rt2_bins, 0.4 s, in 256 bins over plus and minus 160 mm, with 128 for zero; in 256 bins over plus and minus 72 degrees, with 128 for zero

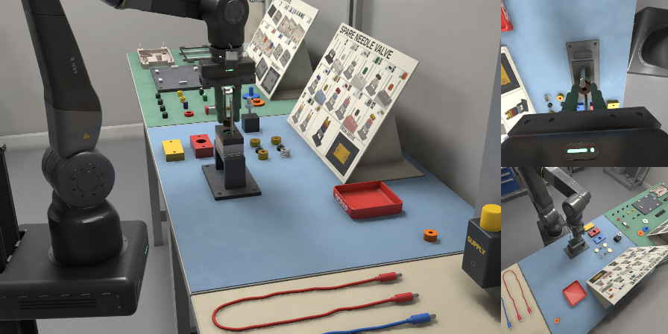R 365 101 152, 0 0 -100, -98 -20 0, 23. Base. Camera 363 -1150 598, 3 91 -41, 100 -4 -1

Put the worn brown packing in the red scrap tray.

0 128 128 136 128 128 128 209 128 128 128
